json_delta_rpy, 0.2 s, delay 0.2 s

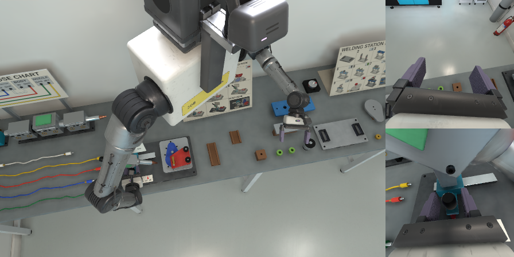R -81 -335 60, -81 47 -34, 50 87 0, 47. L 372 277 320, 59 -58 -56, -73 -69 -6, 94. Base. Camera 432 -347 1411, -33 27 -91, 65 76 -1

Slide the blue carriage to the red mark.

{"right": {"grip": 0.00}}
